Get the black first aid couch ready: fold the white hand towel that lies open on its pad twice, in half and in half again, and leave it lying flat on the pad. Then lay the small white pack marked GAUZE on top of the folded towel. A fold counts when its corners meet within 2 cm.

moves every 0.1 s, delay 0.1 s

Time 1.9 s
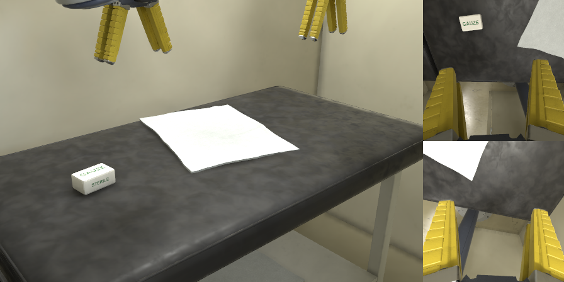C523 R571550539500600500568500573110e655490555 L463549475500600500568500573110e466502389

hold
R499502499500498500500 L501502501500503500500
R497506497500495500492 L504506502500508500492
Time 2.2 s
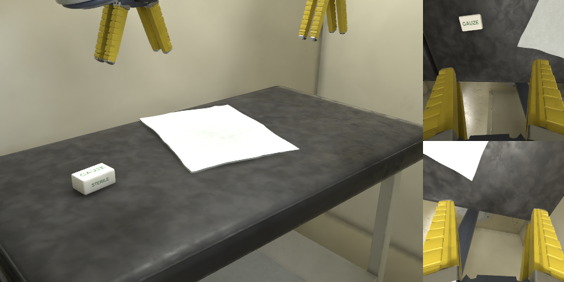C523 R571550539500600500568500573110e655490555 L463549475500600500568500573110e466502389

R494513495500491500500 L509513505500515500500
R491519492500486500487 L513519508500523500484
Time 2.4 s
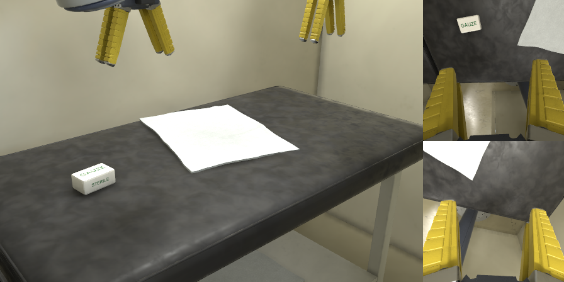C523 R570552538500600500564500576103e655491555 L464551475500600500573500568107e466503390

R489524489501482500500 L517525510501530500500
R487527488501479500490 L518528511501534501491
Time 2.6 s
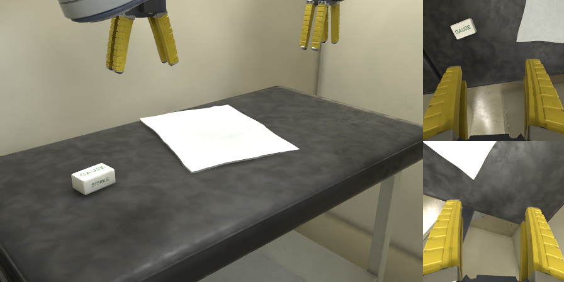C523 R568556537500600500555500583094e653495554 L467555477500600500585500553095e467506391

R486529487501478501500 L520530512501536501500e510530511
R486530488501478501491 L520530512500536501491e512532511
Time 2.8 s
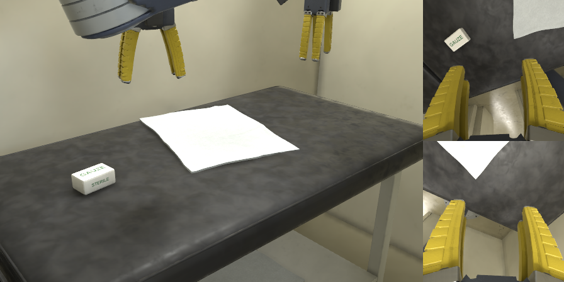C523 R565562534500600501541499591086e650500552 L471562480500600501596500529087e468511393

R486530487501478500500 L521530511500536501500
R486530487501478500491e487531485 L520530512501537501491
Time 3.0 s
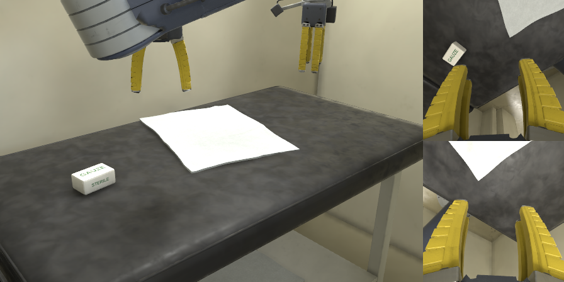C523 R562568531500600501526499597079e647506549 L476568482499600501600501503080e471518395

R486529487501478501500 L520530512501537501500
R487529487501477501490 L521530512500537501490
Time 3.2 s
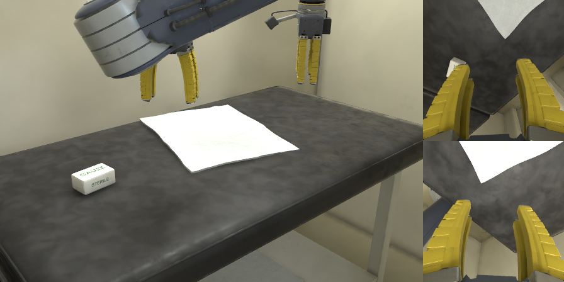C523 R559575529500600501510499600072e644512546 L480575485499600501597501476072e473524398

R486529487501477500500 L520529512500536501500e517529511
R486529488501478500492 L520529512501536501492e519530510
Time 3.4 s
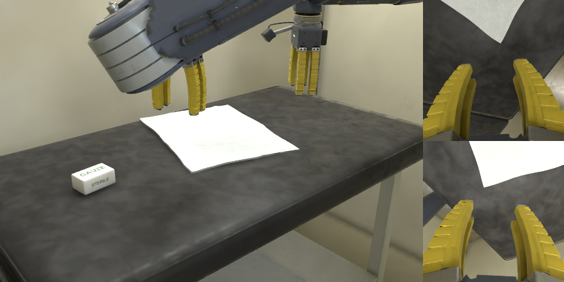C523 R556581526499600502493498600064e641518543 L484581487499600501587501451065e476530400

R487527488501479500500 L519528511501535501500e519527508
R488525489501481500496 L518526510500532502496e517523508
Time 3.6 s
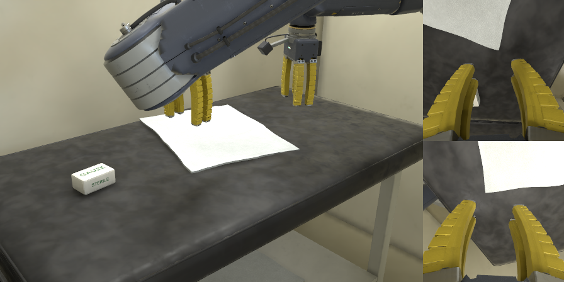C523 R553587523500600502477498597059e638523539 L489587489500600502571502430059e480536403

R491521491501485501500 L514521508500525501500
R493514494501490501500 L510514505501517501500
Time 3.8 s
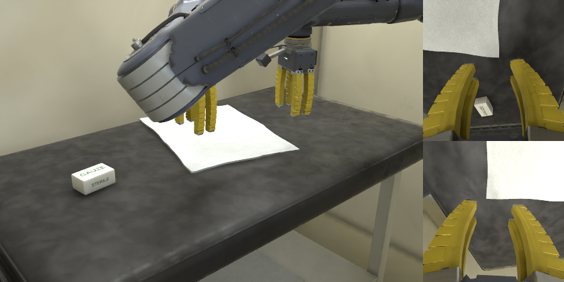C523 R550592521500600502464498593056e636527535 L492592492499600502554502416056e484541405

R497507497500494500500 L505507503501510501500
hold
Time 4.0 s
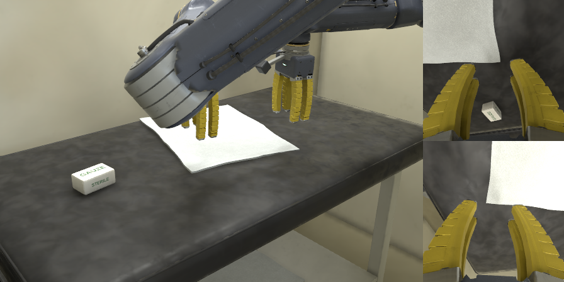C523 R549595520499600503458497591056e635530533 L494595492499600503544503410056e486544405

R500500500
hold
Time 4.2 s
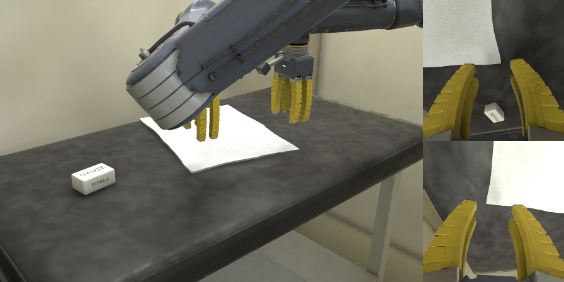C523 R549595520499600502457498590056e634530533 L494595493498600503543503410056e487544406

hold
R500504500 L500504500
R500510500 L499510500
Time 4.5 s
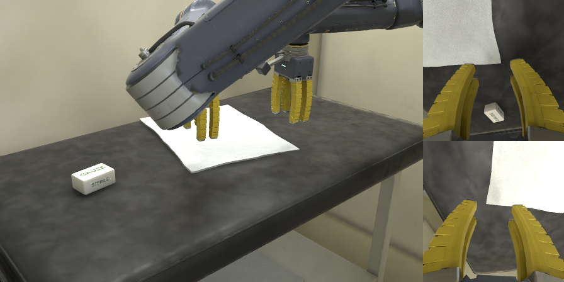C523 R549595520499600502457498590056e634530533 L494595493498600503543503410056e486544406

R500520500 L499520500
R500529500 L498529499
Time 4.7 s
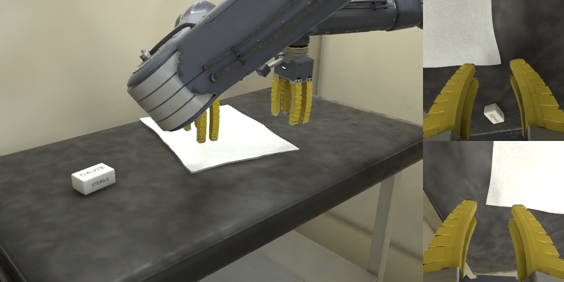C523 R549597520499600502457498590056e634531532 L494597493499600503543503410056e487545405

R500534500 L499533500e515518498
R500533500 L500533500
